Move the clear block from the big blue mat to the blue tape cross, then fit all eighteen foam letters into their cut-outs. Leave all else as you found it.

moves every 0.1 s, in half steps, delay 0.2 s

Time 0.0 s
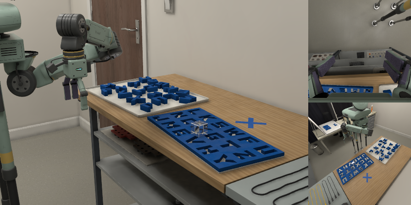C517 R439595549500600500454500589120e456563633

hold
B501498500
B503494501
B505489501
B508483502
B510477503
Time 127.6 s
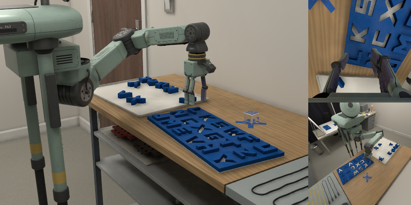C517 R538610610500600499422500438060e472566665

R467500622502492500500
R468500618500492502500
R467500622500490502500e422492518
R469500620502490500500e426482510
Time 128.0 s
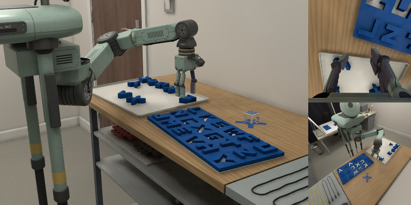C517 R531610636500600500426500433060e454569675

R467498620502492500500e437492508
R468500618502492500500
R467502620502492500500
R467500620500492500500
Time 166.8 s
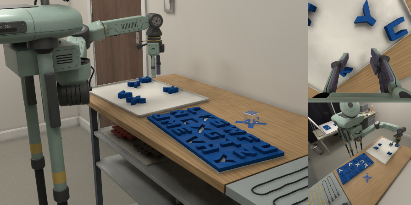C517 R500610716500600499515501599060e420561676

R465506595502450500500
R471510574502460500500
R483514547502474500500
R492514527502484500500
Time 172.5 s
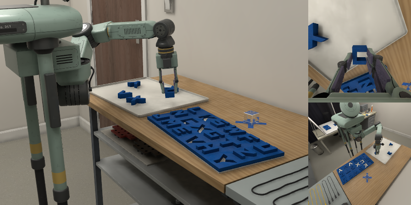C517 R516610642508600504599493493038e429560676

R532500382506566499500
R532502382506566499500e605504472
R532502382506566501500e619532471
R531506388506562501500e615530462
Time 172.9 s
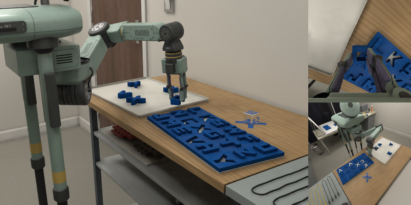C517 R522610617509600505585495447038e449559672

R525514405504554499500e592516457
R518520428504544499500e563508465
R511522461502526498500e535510481
R503520486500510498500
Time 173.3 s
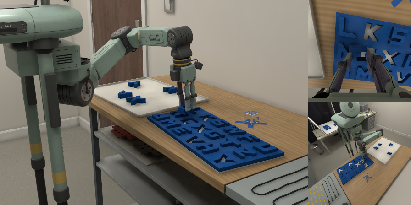C517 R529612594510599505552499415038e472563664

R500514498
hold
hold
hold
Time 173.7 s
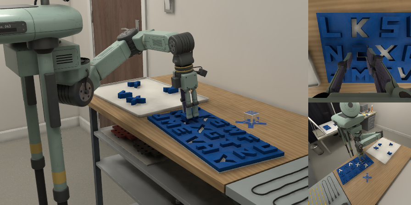C517 R530616588511599505541500409038e477565662

hold
R498504502
R498506502500498500500
R500506500
R498504500
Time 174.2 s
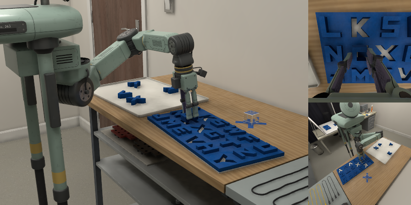C517 R530616588512599505541500409038e476565662

R494504499
R496502499499500504500
R500502500496500509500
R504504501493500515500
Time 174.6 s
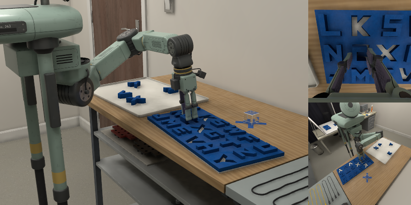C517 R529617588512599505542500409038e476565662

R504506501492500517500
R504508501493500513500
R504510501
R502510502
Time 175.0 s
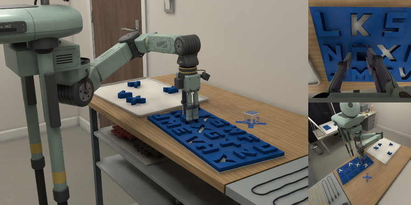C517 R530618589501600500542500409038e478568662

R502512500
R500510500502500500518
R500504500
hold
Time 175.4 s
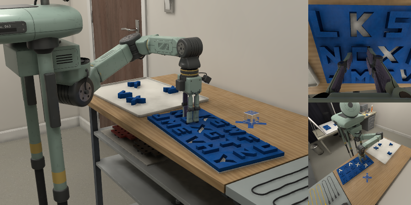C517 R530621589500600500542500409038e479569662

hold
hold
hold
hold
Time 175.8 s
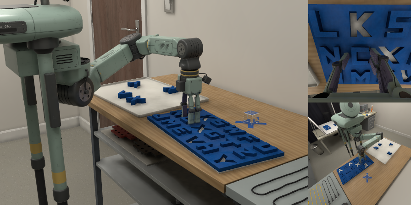C517 R530621589500600500542500409056e479569662

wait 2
R500486500
R500474502
R497468505
R491470514500500500507
